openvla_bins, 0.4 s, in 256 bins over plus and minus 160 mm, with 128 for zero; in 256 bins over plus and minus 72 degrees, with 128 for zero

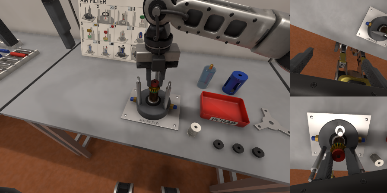R 32 -47 406, 0 65 76, 100 -3 2, 27. L -204 -109 233, 0 64 77, 100 7 -6, 110. Base. Head 5 50. Camera 423, 0 -64 -77

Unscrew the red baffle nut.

128 129 128 128 92 86 54 128 128 128 128 128 128 255 128 128 128 128 128
